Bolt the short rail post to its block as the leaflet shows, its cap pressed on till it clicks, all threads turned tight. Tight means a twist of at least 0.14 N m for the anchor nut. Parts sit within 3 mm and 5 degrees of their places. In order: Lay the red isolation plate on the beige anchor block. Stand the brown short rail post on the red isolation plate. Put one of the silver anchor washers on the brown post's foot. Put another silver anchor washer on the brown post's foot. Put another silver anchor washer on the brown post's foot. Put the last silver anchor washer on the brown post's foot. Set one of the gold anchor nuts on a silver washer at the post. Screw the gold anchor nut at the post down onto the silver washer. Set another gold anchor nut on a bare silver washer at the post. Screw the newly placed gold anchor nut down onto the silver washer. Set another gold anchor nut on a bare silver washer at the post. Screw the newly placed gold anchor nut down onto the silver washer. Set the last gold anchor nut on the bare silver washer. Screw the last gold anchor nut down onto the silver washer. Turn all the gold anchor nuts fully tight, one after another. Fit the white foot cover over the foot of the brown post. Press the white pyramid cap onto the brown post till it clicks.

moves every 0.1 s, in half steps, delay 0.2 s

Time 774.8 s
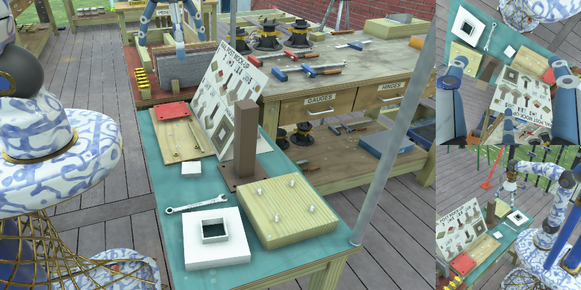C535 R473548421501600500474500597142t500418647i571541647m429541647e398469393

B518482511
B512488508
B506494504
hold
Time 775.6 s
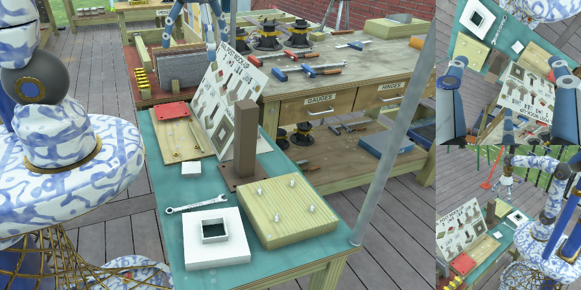C535 R485548418501600500469500595142t500418647i571541647m429541647e412469386

Rt500494497i506503497m494503497
Rt500484490i514508491m486508491
Rt500478484i521512485m479512485
Rt500480484i519511485m481511485
hold
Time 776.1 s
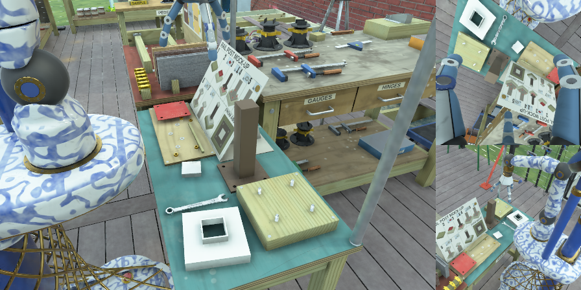C535 R485548418501600500469500595142t500403637i583548639m417548639e412469386

hold
hold
hold
R493512515500508500500t500504503i496498503m504498503
R487526534500516500500t500510508i491495506m509495506
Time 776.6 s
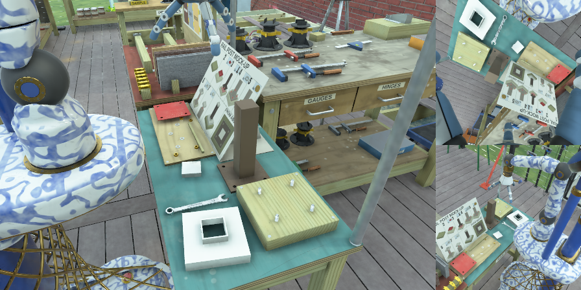C535 R485548418501600500469500595142t500391627i595555629m405555629e412469386

R480540554500524500500t500512510i489494508m511494508
R475550568500530500500t500512510i489494508m511494508
R470558577500536500500t500502501i497498502m503498502
R467562582500540500500t500514506i481489509m519489509
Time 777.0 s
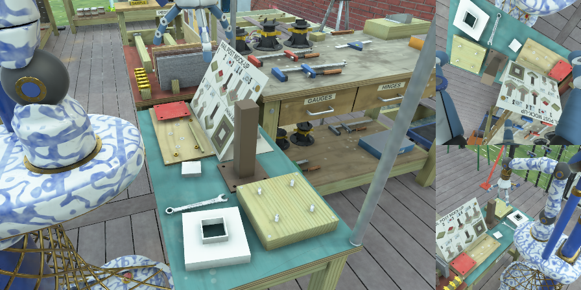C535 R483553424501600500479500598142t500400634i587550635m413550635e414469387

R466564584502540501500t500504503i496498503m504498503
R467566586502540501500t500509504i487492506m513492506
R467566586502540501500t500500501i503501500m497501500
R467564586501540498500t500497499i505503498m495503498
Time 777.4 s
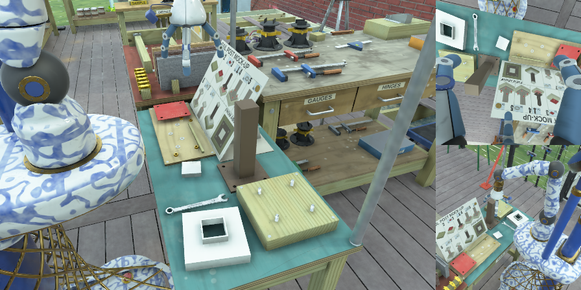C535 R476566441500600499507501600142t500412641i574543643m426543643e421470392

R467564586503540499500i507504497
R468564584503540499500
R470564585502540501500
R469564587502540501500
